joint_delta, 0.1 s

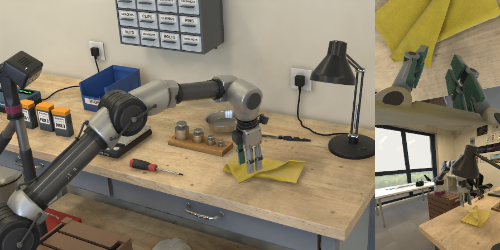R joints -68 54 48 7 71 10, 595 618 979, -5 16 -99, 82 -55 -13, 44. Camera 1409 -929 1942, -51 75 -43, 85 53 -7

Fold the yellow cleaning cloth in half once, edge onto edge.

R483496521458525463500
